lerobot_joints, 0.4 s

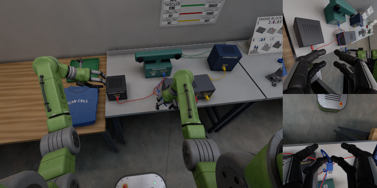R joints 5 -21 75 47 55 -122 -55, 500 -180 974, 6 21 -98, -7 98 21, 59, tips 18 -38 147, 18 38 147, -18 9 143, -18 -9 144. L joints 15 7 51 56 98 -134 134, 593 145 1115, 20 -69 -69, -22 -72 66, 20, tips 18 18 146, 18 -18 146, -18 -18 146, -18 18 146. Torso joints 838. Base. Head -6 55. Camera 106 -7 1674, 57 -6 -82, -11 -99 0
{"right_j1.pos": 5.1, "right_j2.pos": -20.7, "right_j3.pos": 74.6, "right_j4.pos": 47.2, "right_j5.pos": 54.6, "right_j6.pos": -121.9, "right_j7.pos": -54.9, "right_grip.pos": 47, "right_thumb_x.pos": 18.3, "right_thumb_y.pos": -37.8, "right_thumb_z.pos": 146.8, "right_index_x.pos": 18.4, "right_index_y.pos": 37.5, "right_index_z.pos": 146.9, "right_middle_x.pos": -18.4, "right_middle_y.pos": 8.9, "right_middle_z.pos": 143.3, "right_ring_x.pos": -18.4, "right_ring_y.pos": -8.9, "right_ring_z.pos": 143.8, "left_j1.pos": 14.8, "left_j2.pos": 7.4, "left_j3.pos": 50.6, "left_j4.pos": 56.0, "left_j5.pos": 98.0, "left_j6.pos": -133.7, "left_j7.pos": 133.8, "left_grip.pos": 16, "left_thumb_x.pos": 18.4, "left_thumb_y.pos": 18.3, "left_thumb_z.pos": 146.1, "left_index_x.pos": 18.4, "left_index_y.pos": -18.0, "left_index_z.pos": 146.2, "left_middle_x.pos": -18.4, "left_middle_y.pos": -17.9, "left_middle_z.pos": 146.2, "left_ring_x.pos": -18.4, "left_ring_y.pos": 18.2, "left_ring_z.pos": 146.4, "t1.pos": 838.0, "forward.pos": 0.0, "left.pos": 0.0, "turn_left.pos": 0.0, "pan.pos": -6.1, "tilt.pos": 54.9}

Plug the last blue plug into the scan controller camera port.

{"right_j1.pos": 10.1, "right_j2.pos": -19.8, "right_j3.pos": 67.1, "right_j4.pos": 49.0, "right_j5.pos": 40.4, "right_j6.pos": -118.6, "right_j7.pos": -63.4, "right_grip.pos": 48, "right_thumb_x.pos": 18.3, "right_thumb_y.pos": -38.2, "right_thumb_z.pos": 147.0, "right_index_x.pos": 18.4, "right_index_y.pos": 37.8, "right_index_z.pos": 147.0, "right_middle_x.pos": -18.4, "right_middle_y.pos": -5.6, "right_middle_z.pos": 136.4, "right_ring_x.pos": -18.4, "right_ring_y.pos": 6.9, "right_ring_z.pos": 135.7, "left_j1.pos": 14.8, "left_j2.pos": 7.4, "left_j3.pos": 50.6, "left_j4.pos": 56.0, "left_j5.pos": 98.0, "left_j6.pos": -133.7, "left_j7.pos": 133.8, "left_grip.pos": 16, "left_thumb_x.pos": 18.4, "left_thumb_y.pos": 18.3, "left_thumb_z.pos": 146.1, "left_index_x.pos": 18.4, "left_index_y.pos": -18.0, "left_index_z.pos": 146.1, "left_middle_x.pos": -18.4, "left_middle_y.pos": -18.1, "left_middle_z.pos": 145.9, "left_ring_x.pos": -18.4, "left_ring_y.pos": 18.0, "left_ring_z.pos": 145.9, "t1.pos": 838.0, "forward.pos": -0.1, "left.pos": 0.0, "turn_left.pos": 0.0, "pan.pos": -6.1, "tilt.pos": 54.8}
